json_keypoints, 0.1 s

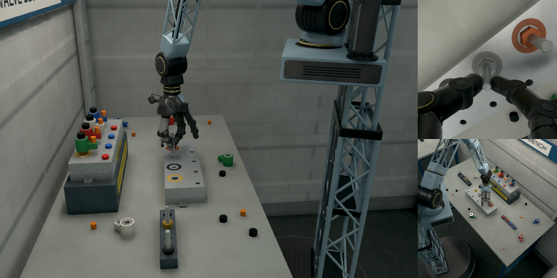R 533 212 126, 0 0 -100, -36 -93 0, 6, tips 0 -17 175, 30 97 176, 0 13 177, -30 97 176. Base. Camera 123 1445 684, 20 -90 -39, -97 -23 1
{"arm": {"points": [533.0, 211.5, 245.6, 538.0, 224.1, 125.7, 528.6, 199.8, 125.5], "thumb": [0.0, -16.7, 175.3], "index": [30.3, 97.0, 175.8], "middle": [0.0, 12.7, 177.4], "ring": [-30.3, 97.0, 175.8]}, "base": [0.0, 0.0, 0.000]}

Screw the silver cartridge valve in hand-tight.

{"arm": {"points": [533.0, 211.9, 245.4, 540.3, 219.5, 125.5, 526.5, 205.0, 125.4], "thumb": [0.0, 3.6, 166.1], "index": [30.3, 96.7, 176.0], "middle": [0.0, -18.0, 160.4], "ring": [-30.3, 96.7, 176.0]}, "base": [0.1, 0.0, 0.000]}
